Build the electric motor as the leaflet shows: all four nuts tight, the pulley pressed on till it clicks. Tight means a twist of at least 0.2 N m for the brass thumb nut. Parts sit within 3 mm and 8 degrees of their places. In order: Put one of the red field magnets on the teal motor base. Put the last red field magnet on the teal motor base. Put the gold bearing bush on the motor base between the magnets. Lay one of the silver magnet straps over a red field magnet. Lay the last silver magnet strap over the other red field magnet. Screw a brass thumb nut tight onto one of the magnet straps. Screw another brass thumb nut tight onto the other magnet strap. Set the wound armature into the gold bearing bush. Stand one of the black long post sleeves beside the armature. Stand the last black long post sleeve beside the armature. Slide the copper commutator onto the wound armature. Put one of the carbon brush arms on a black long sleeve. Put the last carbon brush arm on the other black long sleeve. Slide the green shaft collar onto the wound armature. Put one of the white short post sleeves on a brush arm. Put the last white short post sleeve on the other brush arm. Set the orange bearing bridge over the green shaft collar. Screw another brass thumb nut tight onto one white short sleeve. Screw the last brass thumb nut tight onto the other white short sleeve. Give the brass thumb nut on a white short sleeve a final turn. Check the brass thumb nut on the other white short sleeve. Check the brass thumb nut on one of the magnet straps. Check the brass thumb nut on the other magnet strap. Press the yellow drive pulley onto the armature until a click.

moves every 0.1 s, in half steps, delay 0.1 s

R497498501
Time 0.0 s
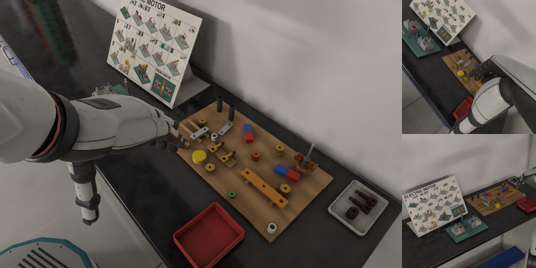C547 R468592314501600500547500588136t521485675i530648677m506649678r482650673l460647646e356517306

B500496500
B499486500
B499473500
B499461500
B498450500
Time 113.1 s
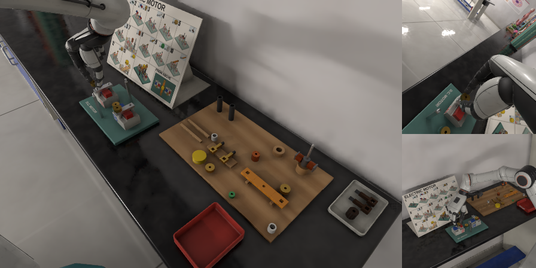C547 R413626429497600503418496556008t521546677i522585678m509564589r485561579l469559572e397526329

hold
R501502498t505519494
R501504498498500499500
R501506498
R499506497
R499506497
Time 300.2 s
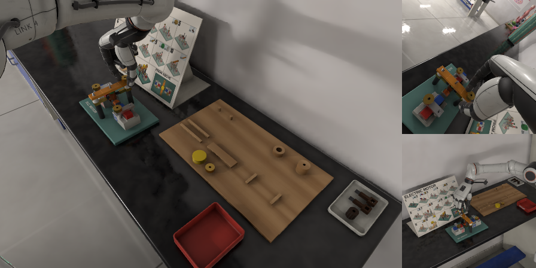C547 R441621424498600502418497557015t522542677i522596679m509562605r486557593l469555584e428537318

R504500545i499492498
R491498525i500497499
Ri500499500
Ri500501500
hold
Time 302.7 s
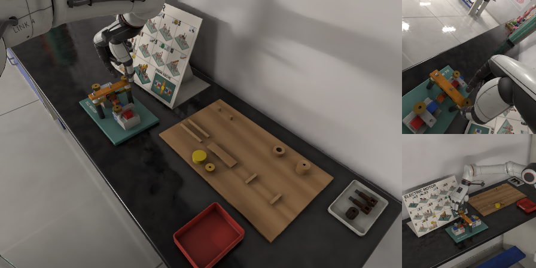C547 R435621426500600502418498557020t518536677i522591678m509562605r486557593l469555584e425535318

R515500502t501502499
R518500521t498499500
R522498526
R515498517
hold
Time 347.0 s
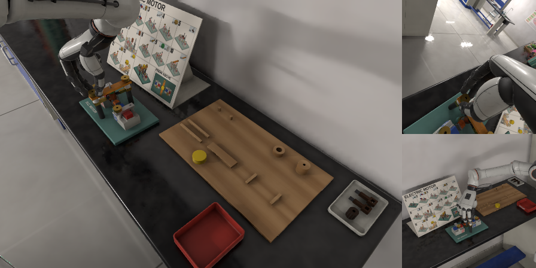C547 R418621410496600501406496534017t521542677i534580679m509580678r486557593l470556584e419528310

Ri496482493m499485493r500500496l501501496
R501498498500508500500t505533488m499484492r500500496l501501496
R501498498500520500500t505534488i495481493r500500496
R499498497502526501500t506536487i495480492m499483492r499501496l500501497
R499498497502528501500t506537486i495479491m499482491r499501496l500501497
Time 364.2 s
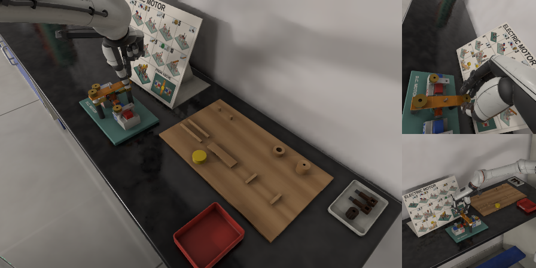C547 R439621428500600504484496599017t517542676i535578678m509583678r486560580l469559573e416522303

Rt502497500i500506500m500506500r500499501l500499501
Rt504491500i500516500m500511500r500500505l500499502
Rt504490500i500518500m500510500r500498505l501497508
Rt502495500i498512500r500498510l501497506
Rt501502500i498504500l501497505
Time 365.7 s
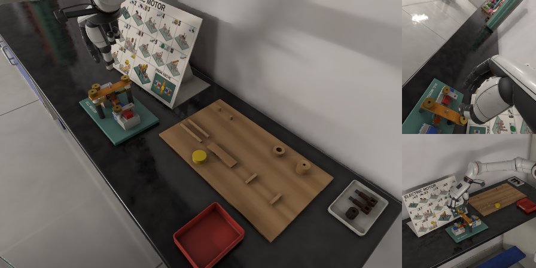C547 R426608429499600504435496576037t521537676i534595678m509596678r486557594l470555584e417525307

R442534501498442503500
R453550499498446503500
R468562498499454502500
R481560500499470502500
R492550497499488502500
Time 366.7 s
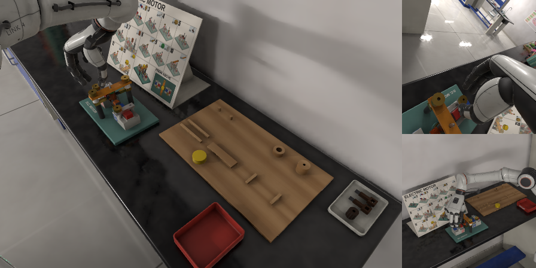C547 R413626429496600502406496533037t521537676i534596678m509596678r486557594l470556584e419541325

R501512498
R501516498
R500514496500502500500
R500508496
R499500497500500500500
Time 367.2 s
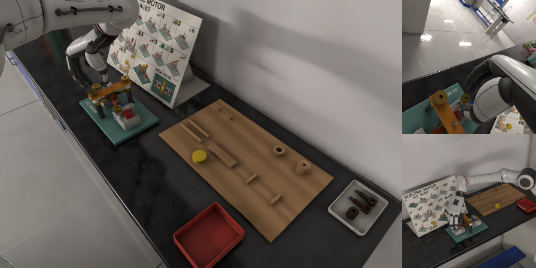C547 R413630429496600502406496534037t521537676i534596678m509596678r486557594l470556584e419542326

R501498498
hold
Rt500501501i500498501m500497500
Rt500504501i500496501m500495500
Rt500504500i500495500m500495500
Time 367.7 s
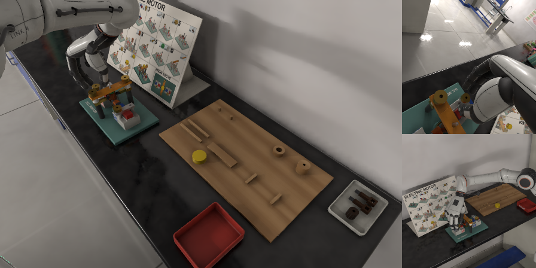C547 R413630430496600502406496534036t521538677i534595678m509594678r486557594l470556584e419542326

Rt500506500i500493500m500494500
Rt500506500i500493500m500494500
Ri500494500m500494500
Rt500500499i499493500m500494500
Ri500493499m500494499
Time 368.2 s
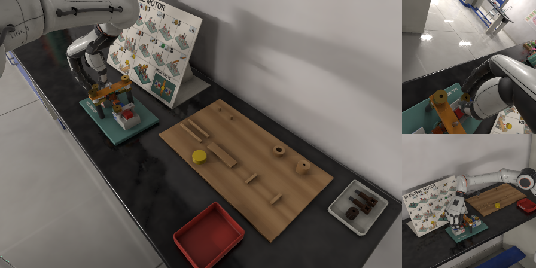C547 R413630429496600502406496534020t522544677i534585678m509585678r486557594l470556584e419542326

Ri500493499m500494499
Rt500502500i500498500m500499500
Rt501516497i498494498m500495498r500500498l501500499
Rt503530491i497489495m499489494r500500496l501501496
Rt504538485i496483492m499484491r500500496
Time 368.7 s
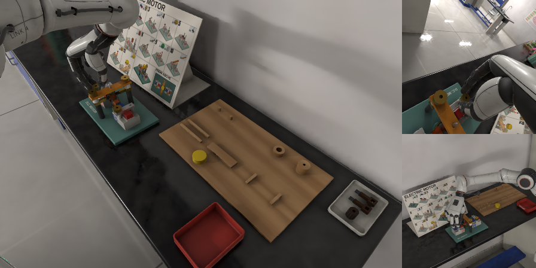C547 R413630429496600502406496534015t522544677i534580678m509581678r486557593l470556584e419542326

Rt504536486r500500496l501501496
Rt504536486i496481493m499483492r500500496l501501497
Rr500500496l501501497
R499496497500502500500r499501496l500501497
R499496497500510500500r499501496l500500497
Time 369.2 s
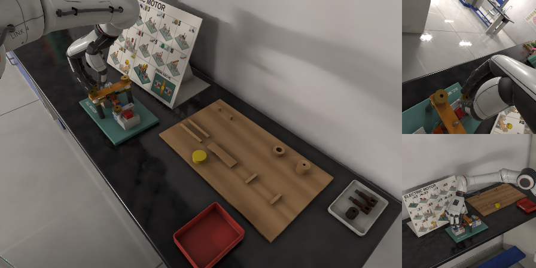C547 R413630429496600502406496534013t521546676i534580678m508580677r486557586l470557578e420542326

R499496497500520500500r500501496l500501497
R499496497502526501500
R500496500503528499500r500501497l500501497
R500496500501528498500
R500496500501526498500t508536486r499502498l500501498
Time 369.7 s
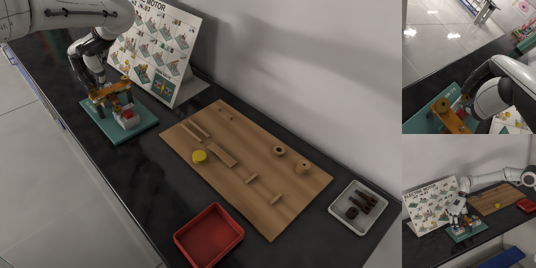C547 R413630429497600502415496552012t518546676i534578678m508580678r486559581l469559573e418536321

R500498500503528499500
R502496501503528499500
R502496501502520501500t511537486i496484493m500482491r500502499
R502496501501514498500
R502496501501512498500t513537486
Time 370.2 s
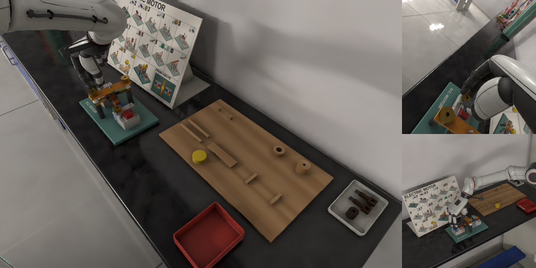C547 R413630429497600503428496569012t516546676i534578678m509581678r486561580l469560572e416531316

R502496501501510498500
R502496501502510501500t514537485
R503496499503510499500
R503496499501510498500t515537485
R499498497500498500500
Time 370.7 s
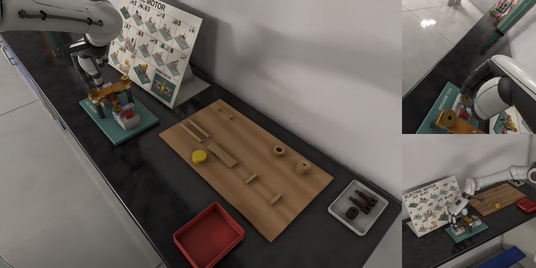C547 R413630429497600503434496575012t516546676i534578678m509582678r486561579l469560572e415529313

Rt516537486i495483493m498480490
hold
hold
hold
R501498498500500500500t511523493i498489496m500488495
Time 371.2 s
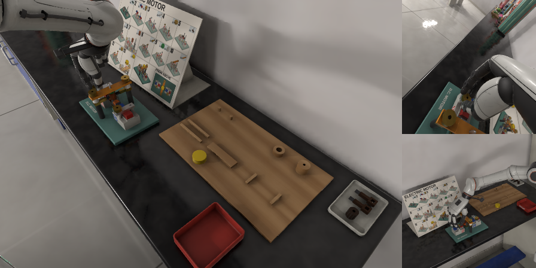C547 R413630429497600503432496573012t516546676i534578678m507581678r486561579l469560572e415529314

Rt502504499i500498499m500498499
R501498498500502500500t500499500i500501500m500501500
R501498498500504500500t500499500i499502500m500502500
R501498498t501499500i499502500m500502500
R501498498500500500500t501498500i500502500m500502500
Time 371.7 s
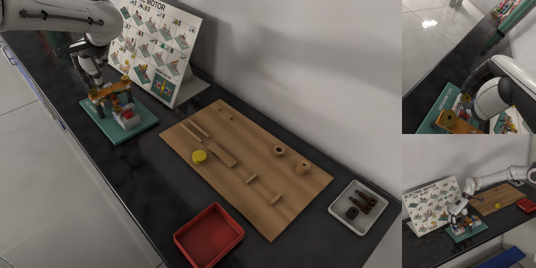C547 R413630429497600503433496574017t515543676i534580678m507583678r486561579l469560572e415529314

Rt503494500i500511500m500507500r500498503l501498503
Rt505489500i500516500m501512500r500496505l500498504
Rt504493501i499515500r500497510l501497508
Rt503499500i500506500l500499506
R499494497t501503500m501501500r500499505l500499503
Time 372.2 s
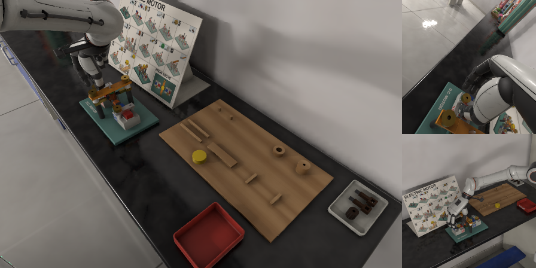C547 R413630429497600503433496574041t520534677i534597678m508595678r486558587l469557578e415529314

R499478497500504500500r500500503l500500502
R502458497500510500500i500499500r500500503l501500502
R505446492500526500500r500500503
R508448488500544500500r500500503l500500502
R511456483501552498500l500500502
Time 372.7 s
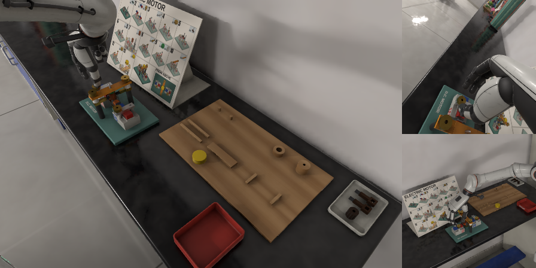C547 R414622429497600503444496583038t521537676i534596678m509596678r486557593l470556582e413525309

R516464479501552498500
R517474477501550498500l501499502
R516482479501546498500
R516486479499542497500
R516488479499540497500
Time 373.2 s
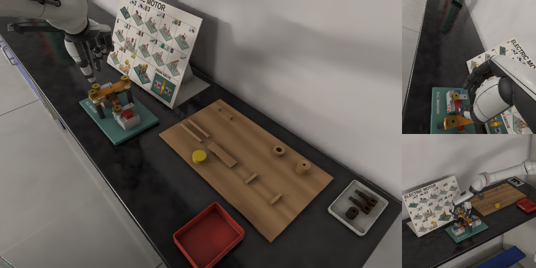C547 R418614424498600505487495599038t521537676i534596678m509596678r486557594l470555585e408517295

R515490481499538497500
R515492481499536497500
R513494480498536499500
R515496481498536499500
R517496480498538496500
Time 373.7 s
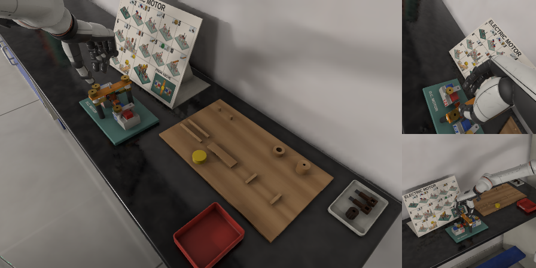C547 R421612419499600504522496597038t521537676i534596678m509596678r486557594l470555585e404514287

R516496479498540496500
R516496479499544497500
R518498479499546497500
R521498478499548497500
R522500476499550497500
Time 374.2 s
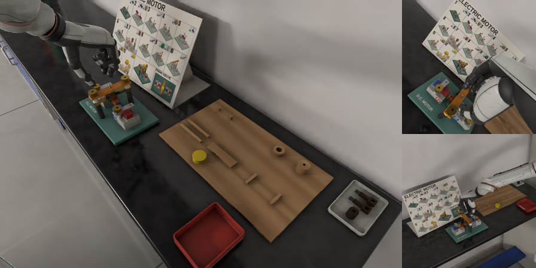C547 R426612414501600504558496581038t521537676i534596678m509596678r486557594l470555585e402513285

R522502473497554498500
R522504473497554498500
R522506473497554498500
R523510472498554499500
R524518470498556499500
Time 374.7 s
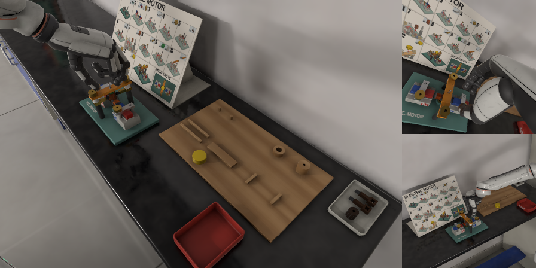C547 R431613408503600503590496543038t521537676i534596678m509596678r486557594l470555585e400514289

R524524473497556498500
R521536475496554500500
R516546479497550501500
R511548486497532501500
R504542493497514498500
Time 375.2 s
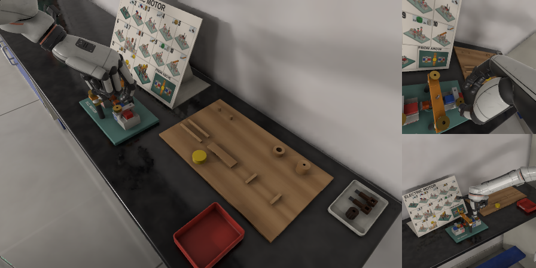C547 R436622402503600501600497496038t521537676i534596678m509596678r486557594l470555585e400519300

R503524495498504499500
hold
R500498496
hold
hold
hold
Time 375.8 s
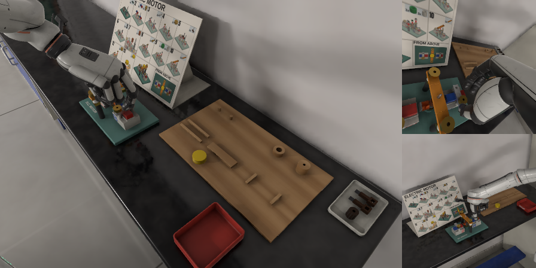C547 R437626401504600500600496493038t521537676i534596678m509596678r486557594l470555585e400521304

R501506498
R501512498
R502516497
R500514496
R499508497
R499500497500500500500
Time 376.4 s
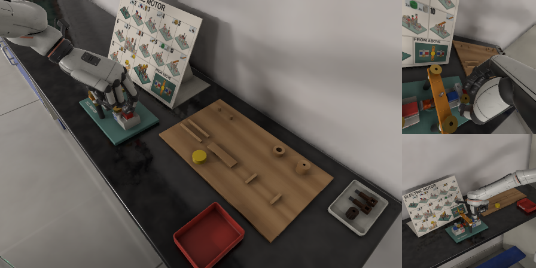C547 R437630401503600499600497493038t521537676i534596678m509596678r486557594l470555585e400522305

hold
hold
R501498498t500502500i500497500m500497500
R501498498500502500500t500504500i500495500m500494500
Rt500504500i500495500
R502498497500498500500t500504500i500495500m500494500
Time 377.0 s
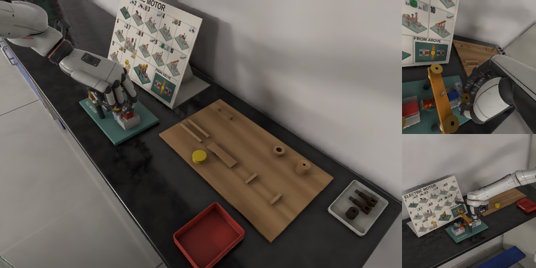C547 R437630402504600499600496492031t521539676i534592678m509592678r486557594l470555585e400522306

R502498497500498500500t500504500i500495500m500494500
R502496497500502500500t500504500i500495500m500494500
R499498497500502500500t500499500i500495500m500494500
R501498498500498500500i500495500m500494500
R502498497i500495500m500494500
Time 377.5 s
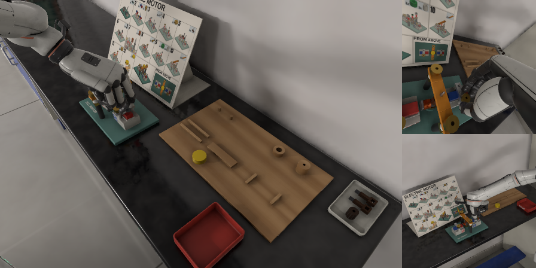C547 R437630402504600499600496492021t521542677i534585678m509583678r486557594l470555585e400522306

R502498497502502501500i500494500m500500499
R499498497502502501500i500494500m500501499
R499498497500498500500t500502500i499499500m500497499
Rt501515497i498494497m499491497r500500497l500500498
R499498497500502500500t502523494i497490495m499487495r500500496l501500496
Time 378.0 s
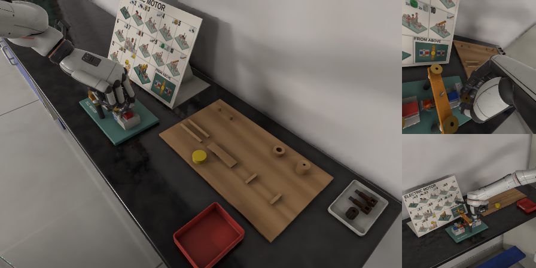C547 R437630401503600499600497493018t521541677i534580679m509581678r486557594l470555585e400522306

R499498497500502500500t502525492i498488495m499487494r500500496
Rt503527491i497487495m499485493r500500496l501501496
R500496496500510500500t504530490i497486495m499483492r500500496l501501496
R500496496500520500500t504533488i496484494m499481491r500500496
R500498496500526500500t505535487i496483493m499481490r500501496l500501497
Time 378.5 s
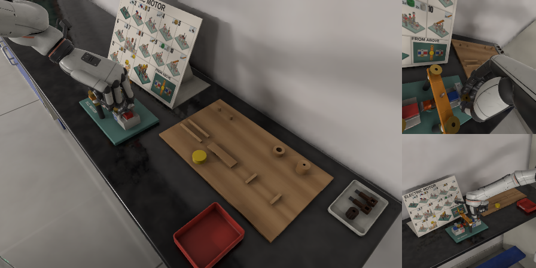C547 R437630402503600499599496487014t520544676i534579678m509580678r486557587l470556578e400523307

R500498496500528500500r499501496l500501497
R500498496500528500500m498480490r499501496l500501497
R500498496500526500500t508535487r499501496l500501497
R500498496499520502500
R500498493499514502500
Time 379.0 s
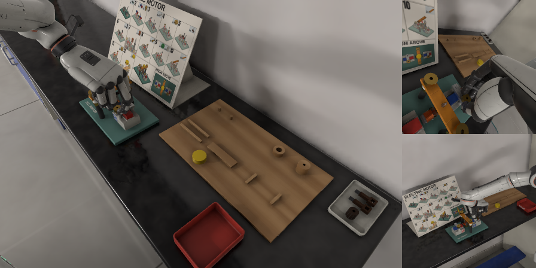C547 R437630402504600498594496465014t517544676i534578678m509581679r486558582l470558574e400527313

R500498493502512501500t511535487m499479489r500502498l500501499
R500498493502510501500
R499498494499510502500
R500498496499510502500
R500498496500510500500t512535486m497478488r500501499
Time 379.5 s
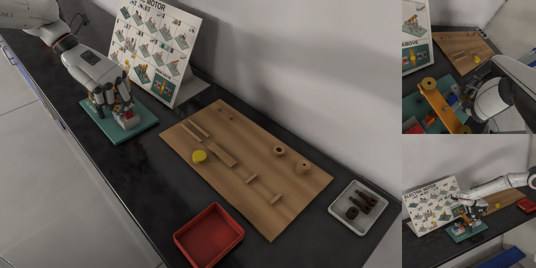C547 R437630402503600497590496457015t517544676i534578678m511581679r486560580l469559572e401529316

R499498494500510500500
R499498494500512500500
R501498498500496500500t513536487i496484493m495477488
hold
hold
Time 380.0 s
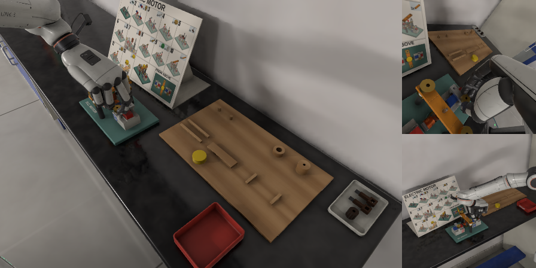C547 R437630401503600497589496455015t518543676i534578678m513581678r486561579l469559572e401530317

hold
hold
R500498500502510501500t513537486i497485493m494477487
R499498502502516501500
R501496503502518501500
R501496503502516501500t514537486i496485494m493475486
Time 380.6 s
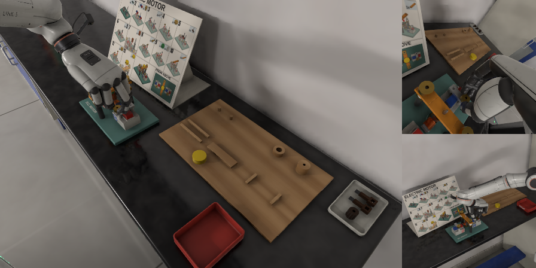C547 R437630401503600497586496449015t519543676i534578677m515581678r486561579l469559572e401531318

R499496502503510499500
hold
R501496498t504533488i496484494m505489495
Rt502532488i496482493m506491496
R503496499500502500500
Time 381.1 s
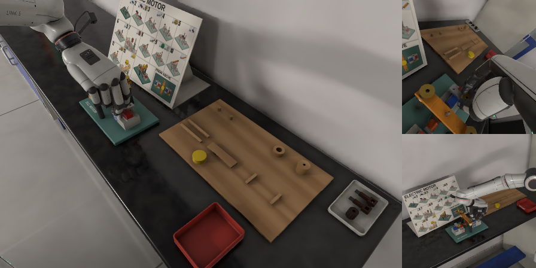C547 R436630401503600498583497444009t529547675i534580678m505575676r486561579l469559572e401532319

R504498500500508500500t499531488m501485492
R506498502500516500500
R506498502500518500500t496531488m499484491
R507498500500516500500
R506498499502510501500
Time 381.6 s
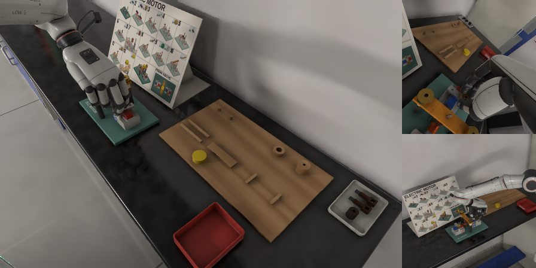C547 R436630401502600497576496436011t528546676i535580678m507577677r486561579l469559572e402534322

hold
Rt498532488i495483493
hold
R501498498500500500500
Rt497532487
hold
Rt496532487
hold
Rt495531488
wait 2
Rt495529489i496483493
R502498497t497515495i498492497m501492496
R504498498t501500500i500501500m500499500
R504496498t500499500m500501500
